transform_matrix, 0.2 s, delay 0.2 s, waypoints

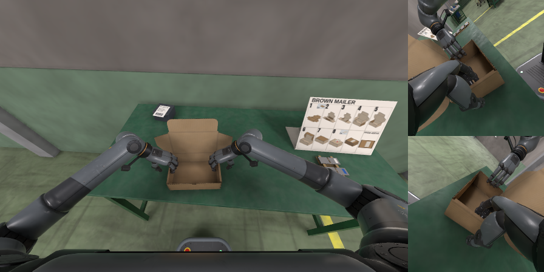R 452 -86 62, 0 -1 -100, -3 100 -1, 50, tips 17 14 124, 27 80 124, 6 80 124, -16 80 121. L 430 177 80, -1 0 -100, -3 100 0, 40, tips 16 -18 124, 26 -75 125, 6 -75 125, -15 -75 121. Base. Head 0 49. Camera 128 0 667, 66 0 -75, 0 -100 0
right matrix: -0.999 -0.034 0.000 0.452 -0.034 0.999 -0.005 -0.086 0.000 -0.005 -1.000 0.062; gripper: 0.050; thumb: 0.017 0.014 0.124; index: 0.027 0.080 0.124; middle: 0.006 0.080 0.124; ring: -0.016 0.080 0.121
left matrix: -1.000 -0.027 -0.007 0.430 -0.027 1.000 0.000 0.177 0.007 0.001 -1.000 0.080; gripper: 0.040; thumb: 0.016 -0.018 0.124; index: 0.026 -0.075 0.125; middle: 0.006 -0.075 0.125; ring: -0.015 -0.075 0.121
base: 0.000 0.000 0.000
head: -0.002 0.852

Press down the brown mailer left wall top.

right matrix: -0.999 -0.034 0.000 0.451 -0.034 0.999 -0.005 -0.086 0.000 -0.005 -1.000 0.062; thumb: 0.017 0.013 0.123; ring: -0.016 0.081 0.121
left matrix: -1.000 -0.027 -0.007 0.430 -0.027 1.000 0.000 0.177 0.007 0.001 -1.000 0.088; thumb: 0.017 -0.018 0.124; index: 0.026 -0.074 0.124; middle: 0.006 -0.075 0.124
head: -0.005 0.854
